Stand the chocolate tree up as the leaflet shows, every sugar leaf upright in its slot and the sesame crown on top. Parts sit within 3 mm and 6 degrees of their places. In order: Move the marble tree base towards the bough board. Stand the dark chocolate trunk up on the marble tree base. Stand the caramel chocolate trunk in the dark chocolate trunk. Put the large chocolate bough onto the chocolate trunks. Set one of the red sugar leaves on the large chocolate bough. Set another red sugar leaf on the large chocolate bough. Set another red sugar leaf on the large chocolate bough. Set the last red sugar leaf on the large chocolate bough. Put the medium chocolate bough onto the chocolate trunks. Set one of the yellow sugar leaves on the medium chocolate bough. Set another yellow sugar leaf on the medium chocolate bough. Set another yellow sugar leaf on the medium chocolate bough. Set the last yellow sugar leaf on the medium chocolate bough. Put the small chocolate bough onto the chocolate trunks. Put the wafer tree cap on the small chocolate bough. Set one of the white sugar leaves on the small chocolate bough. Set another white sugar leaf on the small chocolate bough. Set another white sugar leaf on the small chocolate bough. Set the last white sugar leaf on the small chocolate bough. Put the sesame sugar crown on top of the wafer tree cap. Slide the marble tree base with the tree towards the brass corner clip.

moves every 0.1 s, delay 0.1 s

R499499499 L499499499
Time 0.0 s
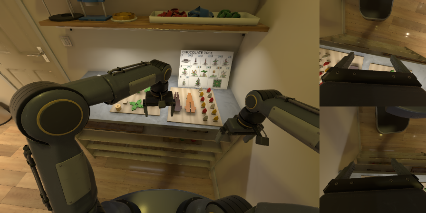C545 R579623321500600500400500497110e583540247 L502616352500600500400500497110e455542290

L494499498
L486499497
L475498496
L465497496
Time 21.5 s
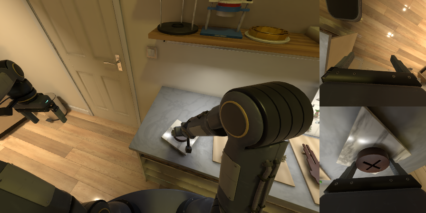C545 R534659353497589545400500493095e542540287 L385609336500600500400500497110e422540268

R501498498
R501498499
R501499499
R501499498
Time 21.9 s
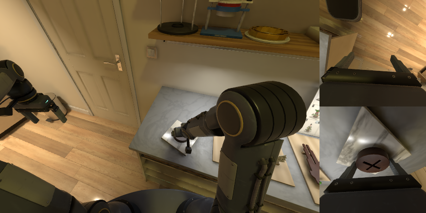C545 R534660353497589545400500493095e542540287 L385609336500600500400500497110e422540268

R501499498
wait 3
R501496498
hold
hold
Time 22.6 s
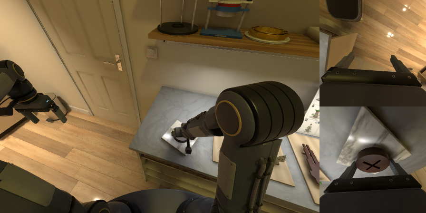C545 R534660353497589545400500493095e542540287 L385609336500600500400500497110e422540268

hold
hold
R501496498
hold
hold
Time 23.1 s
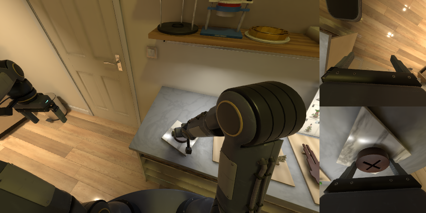C545 R534660353497589545400500493095e542540287 L385609336500600500400500497110e422540268

hold
R500499500500500500515
hold
hold
hold
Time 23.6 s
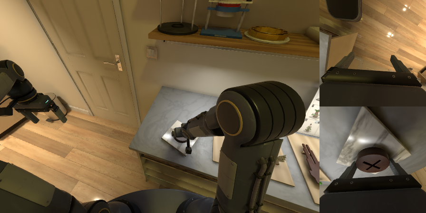C545 R534661353497589545400500493095e542540288 L385609336500600500400500497110e422540268

hold
hold
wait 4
R501500498
hold
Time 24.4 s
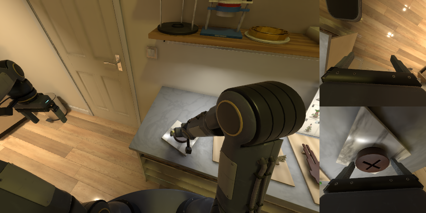C545 R534660353497589545400500493110e542540288 L385609336500600500400500497110e422540268

hold
R501495499
R500490498
R500482497
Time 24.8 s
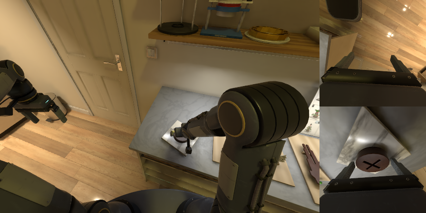C545 R534659353497589545400500493110e542540287 L385609336500600500400500497110e422540268

R501477496498501500500
R502481497493504501500
R502489498489506502500
R502492498487507502500
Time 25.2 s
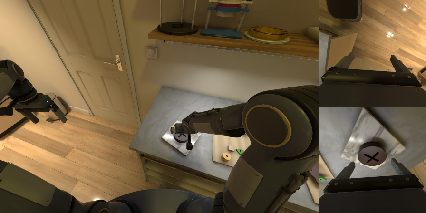C545 R534652352498592539400499497110e550537281 L385609336500600500400500497110e422540269

R502492498487506502500
R502492497487506502500
R502493497487506502500
R501493497487507501500
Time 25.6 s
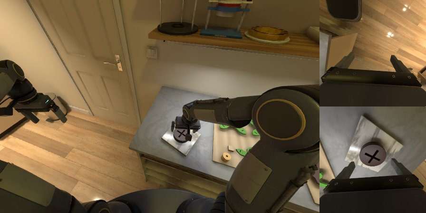C545 R535648351498598519400497508110e557538285 L385609336500600500400500497110e422540268

R501492498487507502500
R501492498487506502500
R501492497487506502500
R501492497487507502500
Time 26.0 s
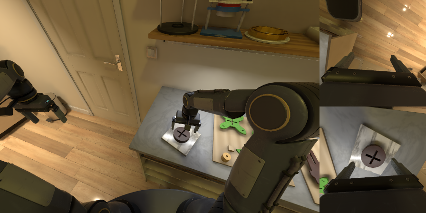C545 R535645350497600500402497518110e556540290 L385609336500600500400500497110e422540268

R501491497486507502500
R501491497487506502500
R501491497488506502500
R501493497491505501500
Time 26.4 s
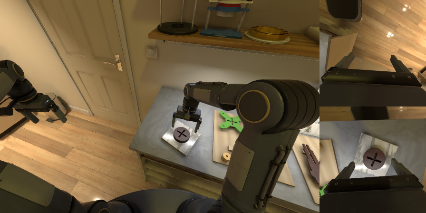C545 R535642349494598483404498527110e555542294 L385609336500600500400500497110e422540268

R501495498493503500500
hold
hold
hold
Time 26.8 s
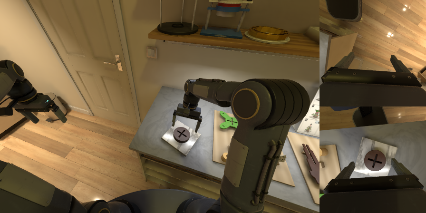C545 R535640349492597475405500531110e554544297 L385609336500600500400500497110e422540268

R510497499
R520494499500500501500
R532491499499501501500
R540488499
